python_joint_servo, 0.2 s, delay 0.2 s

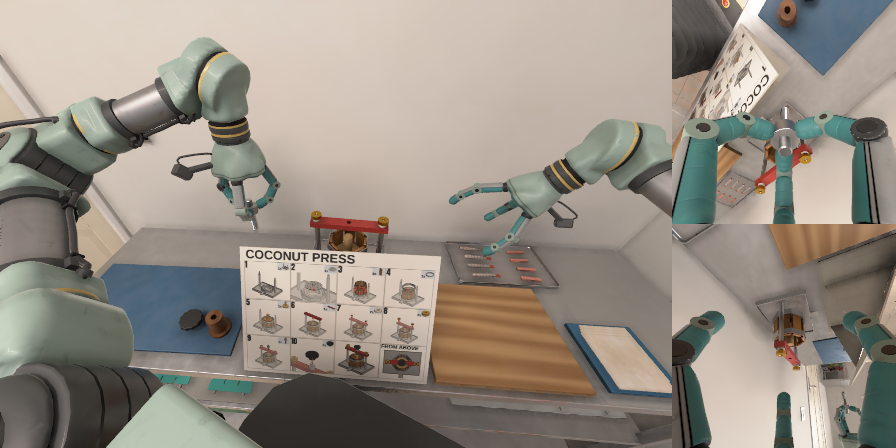R joints 89 23 -74 61 -101 99 37, 630 -64 284, 0 56 -83, -86 42 28, 130, tips 0 -73 147, 63 36 147, -63 36 147. L joints 109 68 -84 114 -127 140 87, 390 370 335, -1 1 -100, -3 100 1, 22, tips 0 20 131, 16 -9 131, -16 -9 132. Torso joints 446. Base. Head 26 40. Camera 103 39 641, 69 33 -65, 44 -90 0
right.servo_j([1.558, 0.404, -1.299, 1.056, -1.770, 1.720, 0.654])
right.gripper.move(0.130)
right.move_thumb(0.000, -0.073, 0.147)
right.move_index(0.063, 0.036, 0.147)
right.move_middle(-0.063, 0.036, 0.147)
left.servo_j([1.905, 1.192, -1.467, 1.993, -2.218, 2.439, 1.514])
left.gripper.move(0.022)
left.move_thumb(0.000, 0.020, 0.131)
left.move_index(0.016, -0.009, 0.131)
left.move_middle(-0.016, -0.009, 0.132)
torso.move(0.446)
base.move(0.000, 0.000, 0.000)
head.move(0.451, 0.700)

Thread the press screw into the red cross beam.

right.servo_j([1.558, 0.406, -1.298, 1.060, -1.770, 1.719, 0.656])
right.gripper.move(0.129)
right.move_thumb(0.000, -0.073, 0.146)
right.move_middle(-0.063, 0.037, 0.147)
left.servo_j([1.756, 0.873, -1.390, 1.664, -2.334, 2.403, 2.068])
left.gripper.move(0.007)
left.move_thumb(0.000, 0.013, 0.127)
left.move_index(0.006, -0.003, 0.124)
left.move_middle(-0.006, -0.004, 0.125)
